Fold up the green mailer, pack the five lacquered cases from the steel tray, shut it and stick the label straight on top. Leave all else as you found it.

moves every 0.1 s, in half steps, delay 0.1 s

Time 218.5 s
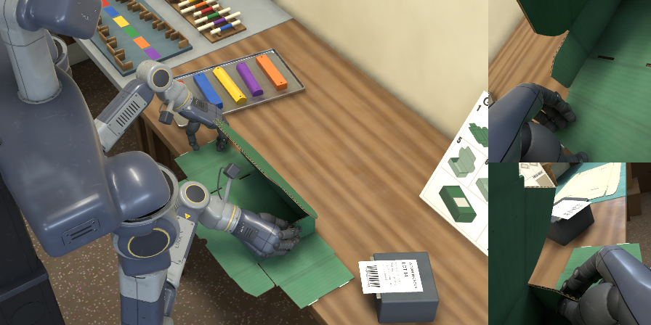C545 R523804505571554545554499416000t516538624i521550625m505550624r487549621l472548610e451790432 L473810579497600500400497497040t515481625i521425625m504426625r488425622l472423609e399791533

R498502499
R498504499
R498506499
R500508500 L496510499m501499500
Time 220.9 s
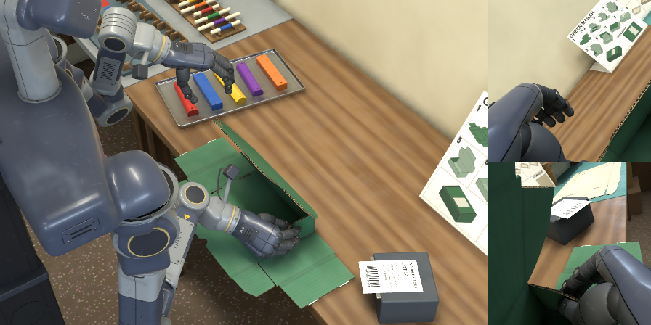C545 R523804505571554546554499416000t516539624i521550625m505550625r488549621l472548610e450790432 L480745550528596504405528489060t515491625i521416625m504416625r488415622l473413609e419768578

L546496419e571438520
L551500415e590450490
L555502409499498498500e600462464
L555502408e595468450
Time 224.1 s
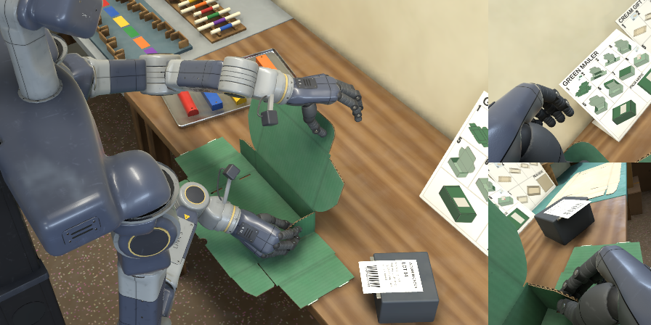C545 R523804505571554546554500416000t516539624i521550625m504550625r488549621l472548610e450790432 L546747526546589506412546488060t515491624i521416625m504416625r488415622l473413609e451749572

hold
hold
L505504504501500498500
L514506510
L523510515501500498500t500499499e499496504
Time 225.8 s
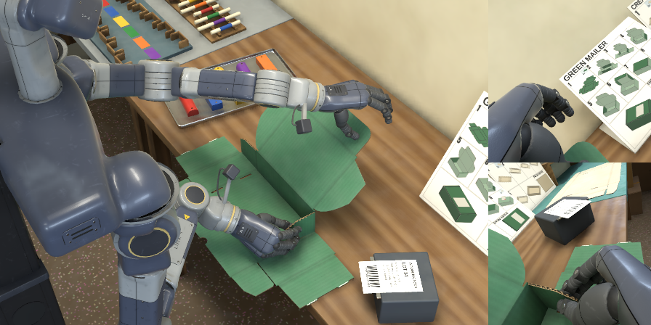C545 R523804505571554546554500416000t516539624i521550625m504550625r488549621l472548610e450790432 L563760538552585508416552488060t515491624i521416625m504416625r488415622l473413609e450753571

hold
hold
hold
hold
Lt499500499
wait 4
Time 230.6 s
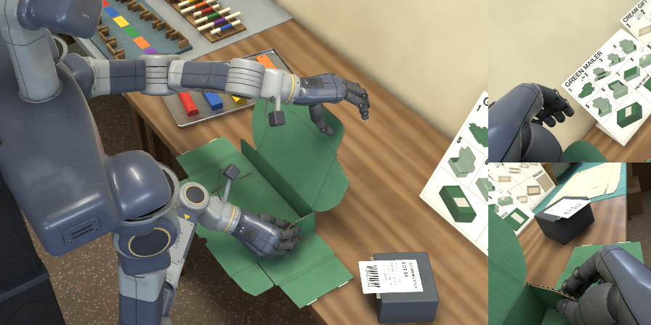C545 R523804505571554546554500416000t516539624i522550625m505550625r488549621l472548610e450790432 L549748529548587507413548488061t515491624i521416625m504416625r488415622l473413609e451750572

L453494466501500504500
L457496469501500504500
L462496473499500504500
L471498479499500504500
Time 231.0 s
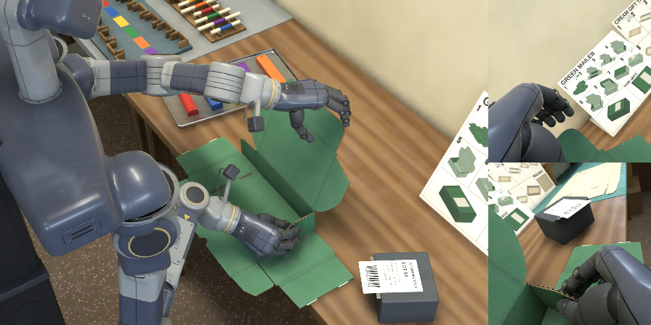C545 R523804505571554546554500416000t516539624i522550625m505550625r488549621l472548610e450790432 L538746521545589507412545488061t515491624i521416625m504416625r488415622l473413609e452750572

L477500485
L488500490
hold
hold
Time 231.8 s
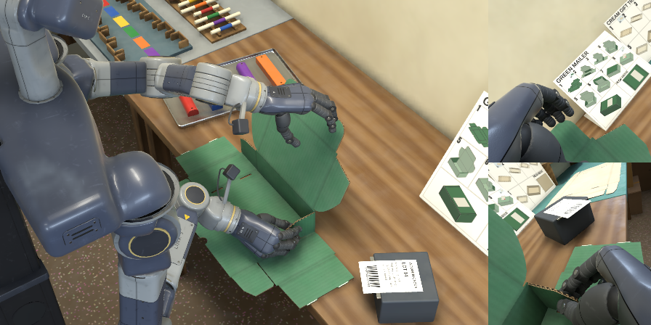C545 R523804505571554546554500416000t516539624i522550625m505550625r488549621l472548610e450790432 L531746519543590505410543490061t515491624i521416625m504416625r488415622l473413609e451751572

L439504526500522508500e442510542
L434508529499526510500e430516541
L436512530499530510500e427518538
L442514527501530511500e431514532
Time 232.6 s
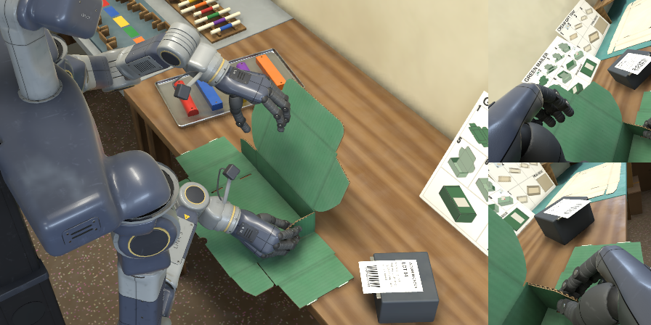C545 R523804505571554546554500416000t516539624i522550625m505550625r488549621l472548610e450790432 L506752531528596493408528528061t515491624i521416625m504416625r488415622l473413609e425756586

L464542525504528514500
L471548521504528514500
L479550517504530514500
L487554511507530512500
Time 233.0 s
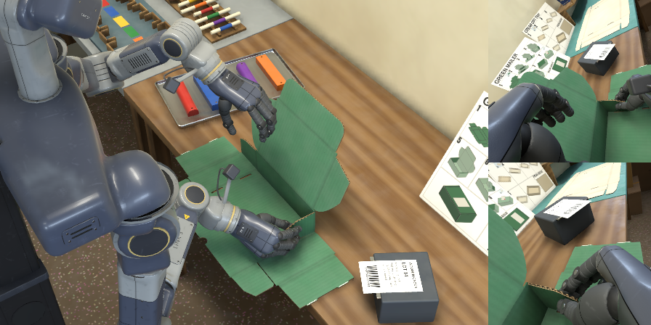C545 R523804505571554546554500416000t516539624i522550625m505550625r488549621l472548610e450790432 L499762536516598492415518549061t515491624i521416625m504416625r488415622l473413609e414760587

L492560506507530510500
L495568503507530510500e497506497
L498574501507530510500e499506496
L499580502510530509500e505508491
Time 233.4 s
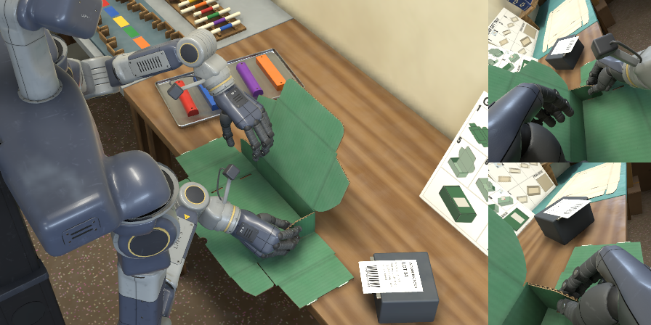C545 R523804505571554546554500416000t516539624i522550625m505550625r488549621l472548610e450790432 L497776538506600494427509568061t515491624i521416625m504416625r488415622l473413609e412762586

L500582500510528507500e507510490
L502582501507522506500e503514488
L504582501503516503500e500518485
L504574501502508501500
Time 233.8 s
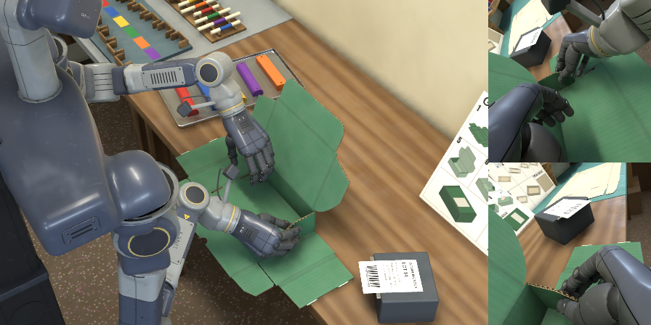C545 R523804505571554546554500416000t516539624i522550625m505550625r488549621l472548610e450790432 L497794539500600499441501581061t515491624i521416625m504416625r488415622l473413609e413764584

L504564501502502501500
L504550501
L502536501
L500526500
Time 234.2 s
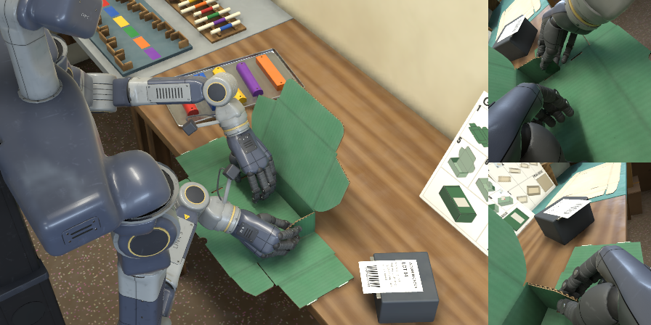C545 R523804505571554546554500416000t516539624i522550625m505550625r488549621l472548610e450790432 L498807539500600500443500582061t515491624i521416625m504416625r488415622l473413609e412768580

L500522500
L501518498
L499518498
L498520499t500498500
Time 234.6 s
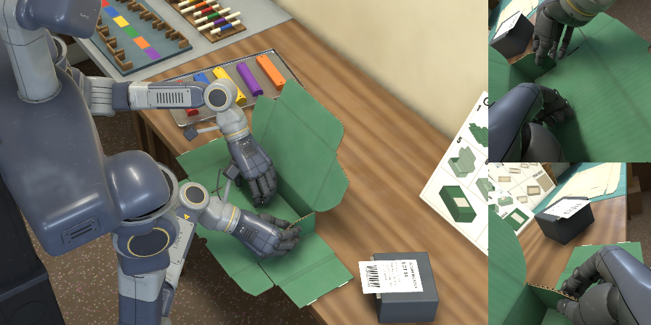C545 R523804505571553546554500416000t516539624i522550625m505550625r488549621l472548610e450790432 L498810539501600500443500582061t515492624i521416625m504417625r488415622l473413609e411770579

Lt500498501
Lt500497501m501498501
R500506500
R500504500t500527487i498484492m500495497r501497498
R498498501t500510497i499495498m500498499r500499499 L498520499
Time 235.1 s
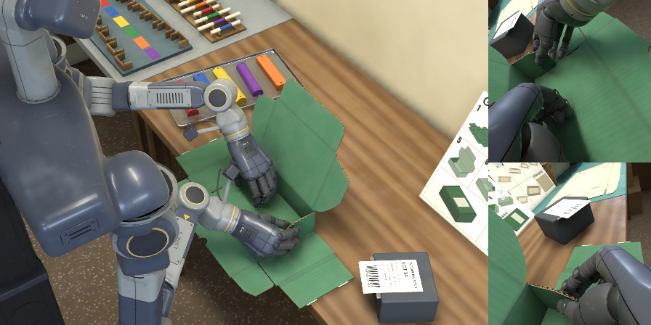C545 R523804505571553546554500416000t516539624i522550625m505550625r488549621l472548610e451790432 L498810539500600500443500582061t515492624i521416625m504416625r488415622l473413609e411770579

R494490507t500499500i501501500m500501500r500501500l500501500 Lt499497500i500499501
R489488516t500498500i501502500m500502500r500502500l500503500 Lt499496500m500497501
R485492525t500497500i501502500m500503500r500503500l500504500
R484498527t500496499i500503499m500504499r500505500l499505500 Li499498500
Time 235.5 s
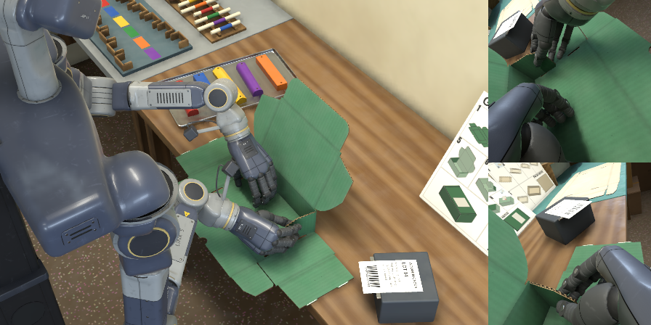C545 R522803507571554546554500416001t516537624i522554626m505552625r488550621l472549609e454791433 L498810539500600500443500582061t516492624i521416626m504417625r488415622l473413609e411770579

R489500524t500491500i500511499m500511500r500508500l499513500 Lt499496500
R496500515t500493500i500512498r500509500
Rt500497501i499511499m499507501r500510501
Rl501506500 Lt499495500
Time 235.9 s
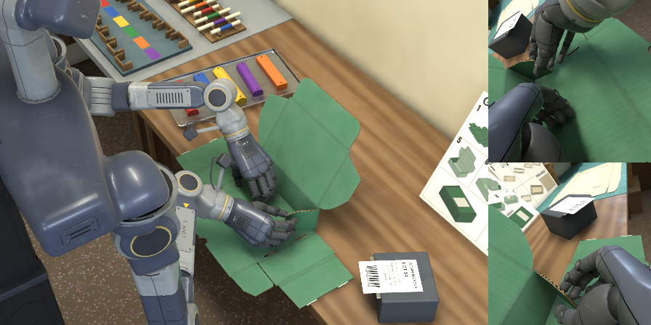C545 R519803512571553546554500416019t516529624i522564625m505562625r488558621l471561609e465791437 L498810539501600500443501582061t515492624i521416625m504416625r488415622l473413609e411770579

R501500498i499499501m499501500 Lm500497501
Ri500496501r500501500
Rt499500500
R502502499i500497500 Lt499495501
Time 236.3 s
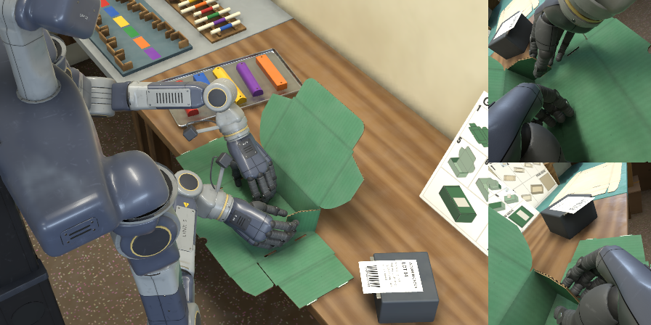C545 R519803512571554546554500416022t516529625i521567625m504565626r488565622l472567609e465791437 L498810539501600500443501582061t515491624i521416625m504416625r488415622l473413609e411770579

Ri500497500
hold
hold
hold
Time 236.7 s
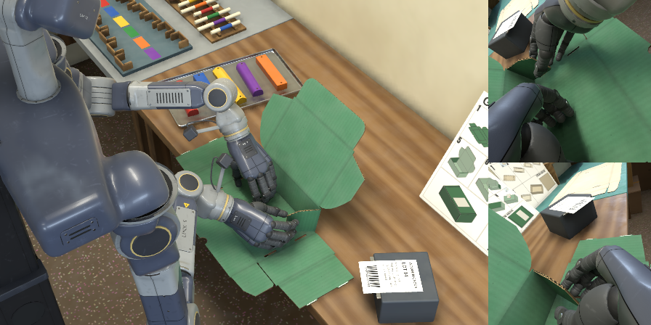C545 R519803512571554546554500416020t515529625i521565626m504565625r488565622l472567609e464791437 L498810539500600500443500582060t515491625i521416625m504416625r488415622l473413609e411770579

R499494483t500498500i499501499m500502500r500502500l500502500 Lt500495500i500502500m500500501
R498488464t500496500i499503499m500503500r500504500l500504500 Lt500490499i500506500m500503500
R492482448t500495500i499505499m500504500r500504500l500505500 Lt501483498i500509499m500505499
R486478440i500504500r500503500
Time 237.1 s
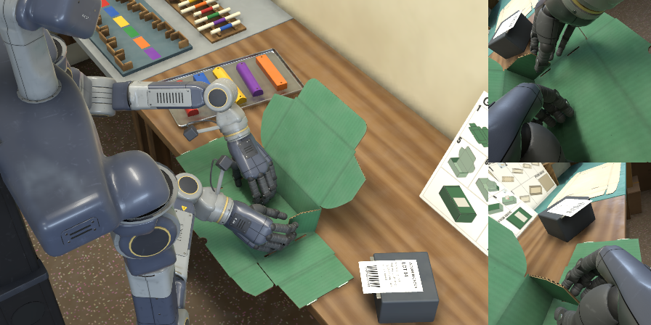C545 R519802509571554546554500416022t515529625i521565625m504566625r488566622l472568609e457791434 L498810539500600500443500582060t515491625i521416625m504416625r488415622l473413609e411770579

R474478445498496493500t500496500i501505501m500504500r500504500l500504500 Lt500485499i500507500m500502500
R467482455494490484500t500497500m500504500r500504500 Lt500490500i500503501m500499501
R464486465492484477500t500495500i500505500m500505500r500505500l501505500 Lt500493500i500501501m500497501
R462490473491480474500t500497500i500502500m500503500r500503500l501503500 Lt500496500
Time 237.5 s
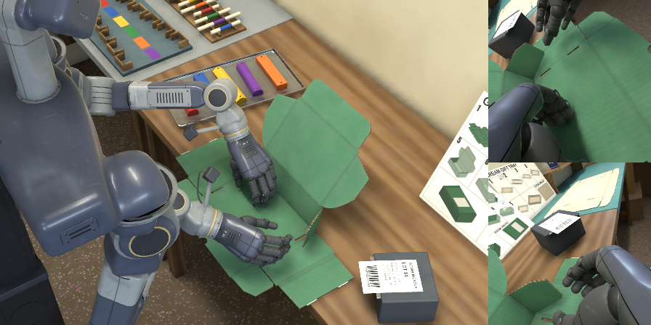C545 R514797497572551547557495418033t515523625i521572626m504571625r488572622l472573609e433785424 L498810539500600500443500582054t515489624i521419625m504420625r488415622l473413609e411770579

R463490477491480473500t500494500i500505500m500505500r500505500l500505500 Lt500497500i500499500
R464492480491480473500 Lt500498500m500498500
R466496482489480472500 Lt500499500i500498500
R467496484489480472500
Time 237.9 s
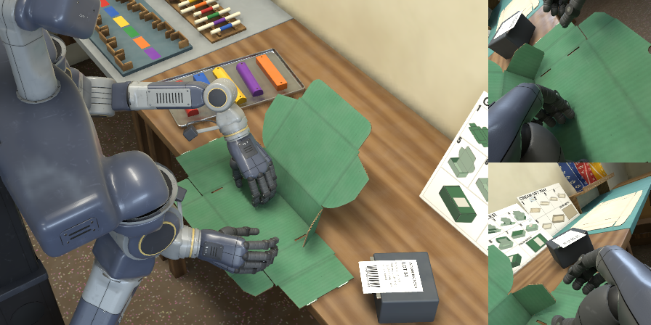C545 R505794492573541555567477429044t514517625i521576626m504576625r488577622l472579610e426777410 L498810539500600500443500582055t515489624i521419625m504418625r488415622l473413609e411770579

R469500485491480473500 Lt500499500i500497500
R471502486491480473500
R471504486489480474500 Lm500498500
R469506485489480474500e547490457 Lt500500501
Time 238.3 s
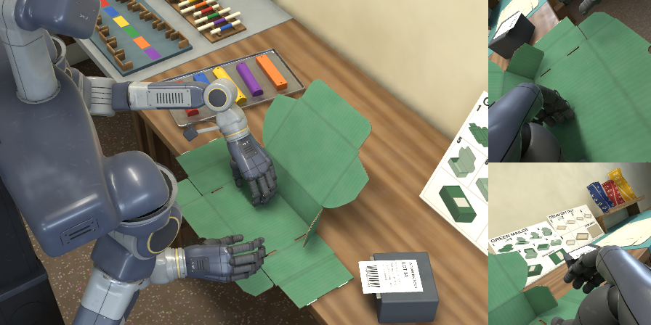C545 R499793489571532562570460441046t514516625i521577626m504577625r488578622l472579610e428772400 L498810539500600500443500582056t515490624i521420625m504418625r488415622l473413609e411770579

R469508483491480473500e576500459
R471510486491480473500e585502466
R472510488491480474500e574500475
R472510488489480474500e561498482
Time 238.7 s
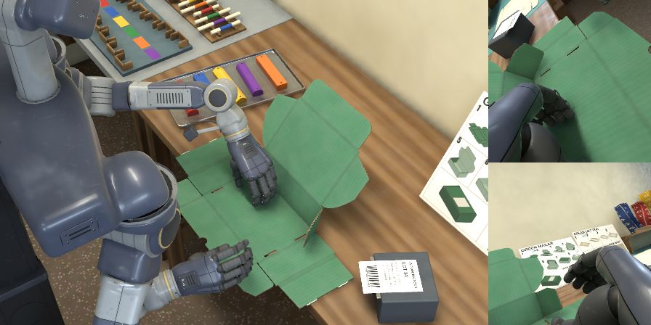C545 R490794486566522572567439458046t514516625i521577626m504577625r488578622l472579610e441771391 L498810539500600500443500582056t515490624i521420625m504417625r488415622l473413609e412770579

R474512489489480472500e549498487
R475514493489480472500e542498491
R478514496489480474500e545498496
R482514499491478474500e552500498
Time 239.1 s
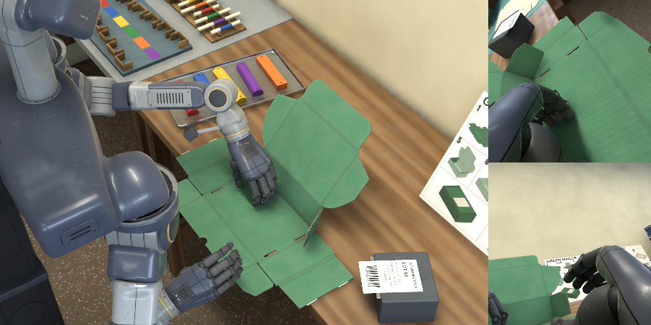C545 R485796484559517579559425472046t514516625i521577626m504577625r488578622l472579610e453770387 L498810539500600501443500582057t515490624i521420625m504417625r488415622l473413609e412770579

R487516503491478474500e557502504
R490516506489480472500e558504508
R493518509489480472500e557504512
R495524511489480474500e556504516
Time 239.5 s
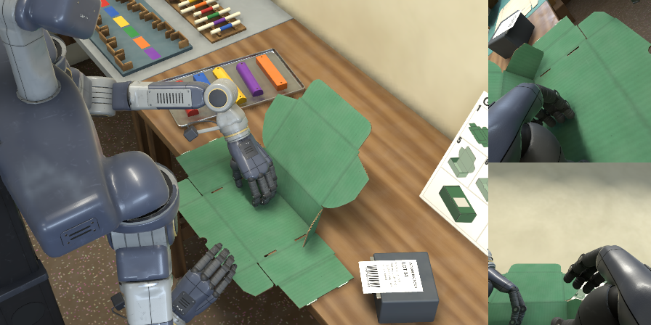C545 R480799485547512588544411489046t514516625i521577626m504577625r488578622l472579610e465770388 L498810539500600501443500582057t515490624i521420625m504417625r488415622l473413609e412770579

R494530513489480474500e554506522
R494534515489480474500e553508527
R493534517491478474500e552508529
R493530517491478473500e548504530
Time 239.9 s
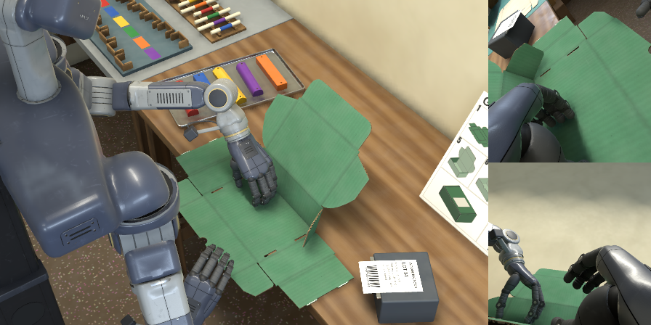C545 R478806487535512593526403503046t514516625i521577626m504577625r488578622l472579610e477771392 L498810539500600501443500582057t515490624i521420625m504417625r488415622l473413609e412770579

R491522518489480472500e540500522
R490514520490482476500
R503506532494488486500
R519498543
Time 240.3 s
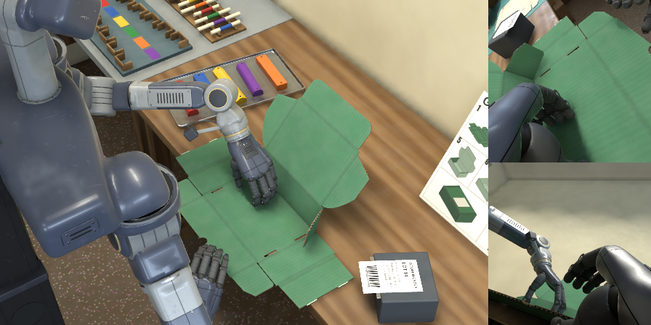C545 R476810491524513596507401511046t514516625i521577626m504577625r488578622l472579610e486772397 L498810539500600500443500582057t515490624i521420625m504417625r488415622l473413609e412770579

R525494544
R525494538
R514496523
hold
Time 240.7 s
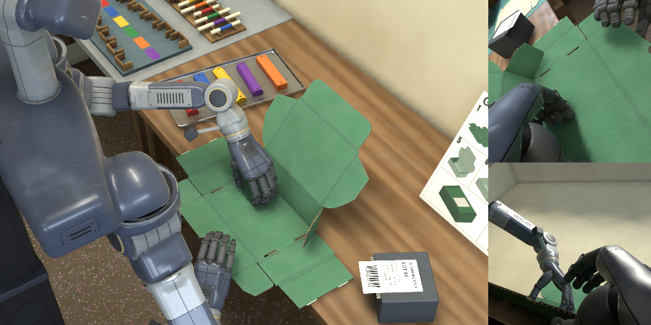C545 R481810501521513597503401513046t514516625i521577626m504577625r488578622l472579610e488773400 L498810539500600500443500582057t515490624i521420625m504417625r488415622l473413609e412770579

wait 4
R499500502
hold
hold
hold
R498496499
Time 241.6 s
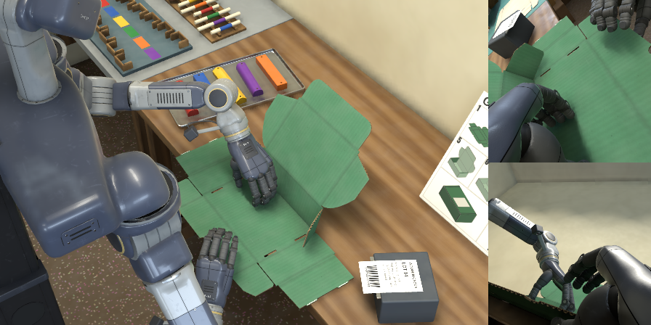C545 R481810502521514597503401513046t514516625i521577626m504577625r488578622l472579610e488773401 L498810539500600500443500582057t515490624i521420625m504417625r488415622l473413609e412770579

R498490499
R500482500
R499476502
R501472502t501501500
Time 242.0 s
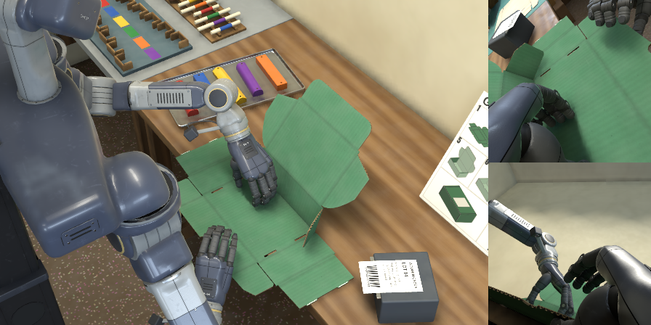C545 R481807501521514597503401513048t514514625i521577626m504577625r488578622l472579610e489772399 L498810539500600500443500582057t515490624i521420625m504417625r488415622l473413609e412770579

R503470503498500499500t501504500
R505468505498500501500
R508468508496500501500t500510499
R514470510496500501500t500513499
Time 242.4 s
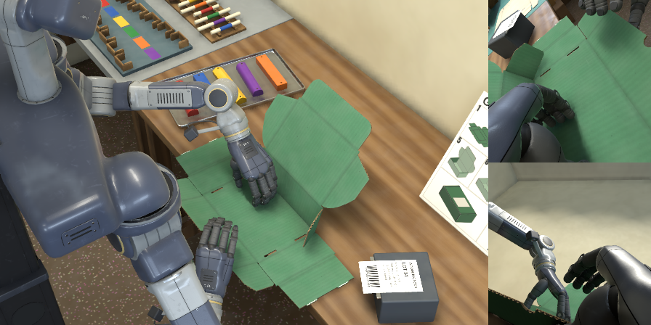C545 R482801502521516596504401516055t515507625i521577626m504577625r488578622l472579610e491769396 L498810539500600500443500582057t515490624i521420625m504417625r488415622l473413609e412770579

R515472513496500501500t500515499e504484487
R517474515494500500500t500516499
R520474518494500500500t500516499
R522480519493500502500t500517498
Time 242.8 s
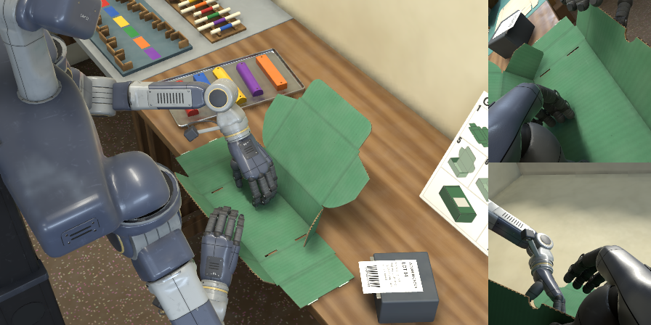C545 R485796504521520596504402520053t515510625i521577626m504577625r488578622l472579610e492765393 L498810539500600500443500582057t515490625i521420625m504417625r488415622l473413609e412770579

R524484519493500502500t500517498
R526490520494500500500
R528494520494502500500t497512499
R528498520494502500500t496508499
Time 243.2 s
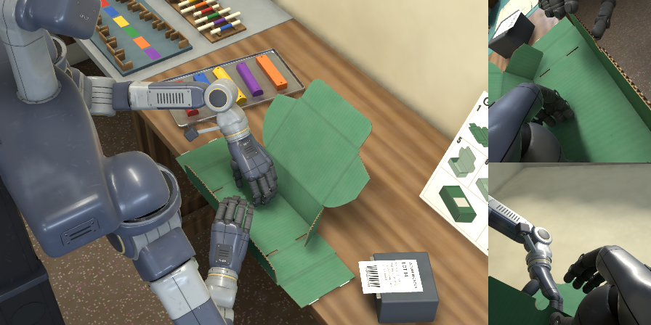C545 R490793508520526594506403526041t518521624i521577626m504577625r488578622l472579610e495762392 L498810539500600501442500582057t515490625i521420625m504417625r488415622l473413609e412770579

R529504521492500500500t495505499
R529506521492500500500t495503499
R528508518491502502500t495502499
R524512517491502502500t494500500
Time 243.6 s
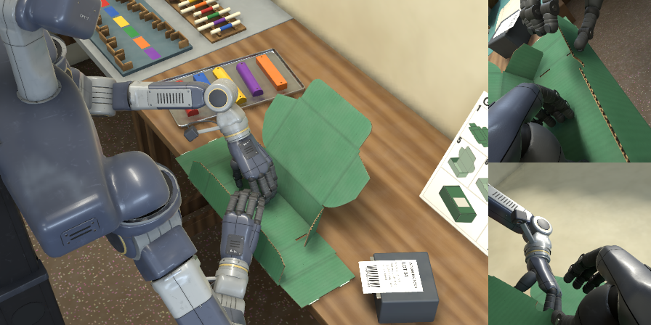C545 R496793512520531593507405531038t517524623i521577626m504577625r488578622l472579610e497761393 L498810539500600501442500582057t515490625i521420625m504417625r488415622l473413609e412770579

R521514514492500500500t494497500
R518514511494500500500t495495501
R514514508494502500500t495494501
Rt495493501
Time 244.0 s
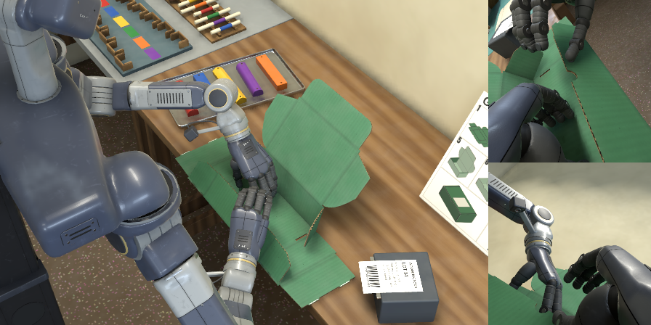C545 R499795515519536591508407535039t516523624i521577626m504577625r488578622l472579610e499761395 L498810539500600501442500582057t515490625i521420625m504416625r488415622l473413609e412770579

Rt495492500
Rt495492500
R504508501498500499500t496491500
Rt496491500
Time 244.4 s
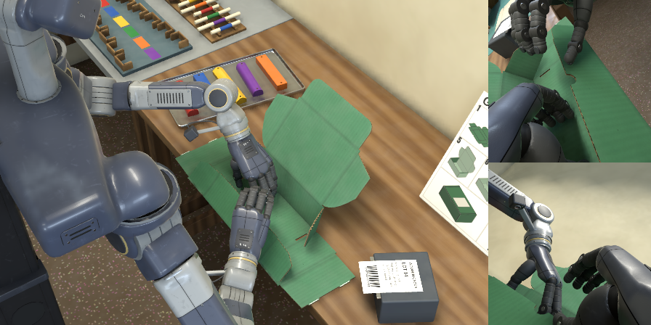C545 R500795515520537591508407536041t514521624i521577626m504577625r488578622l472579610e499761395 L498810539500600501442500582057t515490625i521420625m504416625r488415622l473413609e412770579

Rt497491500
R502510499t497490500
R502512499t498490501
R501516498t498490501
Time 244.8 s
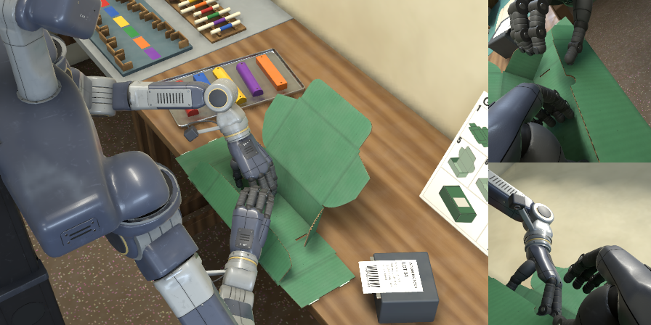C545 R500795516520536591508407536043t513519624i521577626m504577625r488578622l472579610e499761395 L498810539500600501442500582057t515490625i521420625m504416625r488415622l473413609e412770579

hold
Rt499489501
hold
Rt500488500
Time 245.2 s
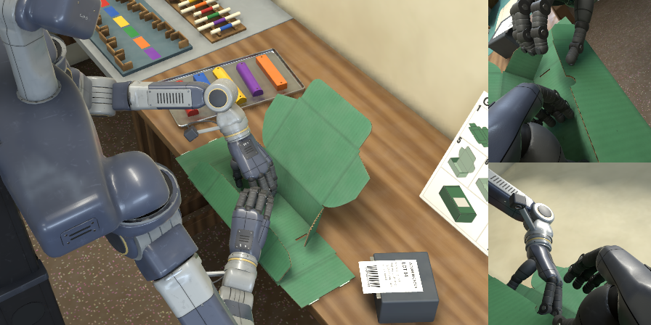C545 R499795515520536591508407536043t513519624i521577626m504577625r488578622l472579610e499762395 L498810539500600501442500582057t515490625i520420625m504416625r488415622l473413609e412770579

Rt500487500
hold
Rt500487500
Rt500487500
hold
Rt500486500
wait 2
Rt501486501
hold
Rt501485501
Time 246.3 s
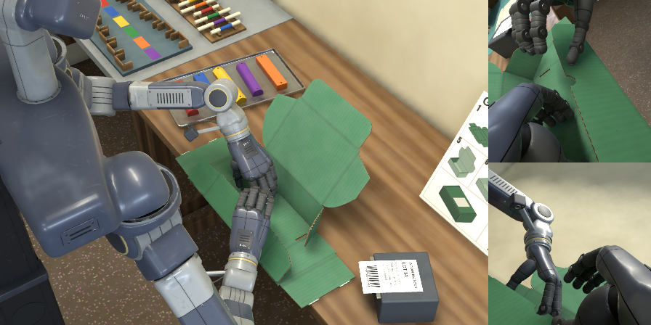C545 R500795515520536591508407535045t514517624i521577626m504577625r488578622l472579610e499762395 L498810539500600501442500582057t515490625i521420625m504416625r488415622l473413609e412770579

Rt501485500
hold
hold
Rt501485500
hold
Rt501484500
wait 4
Rt502484499
Rt502483499
hold
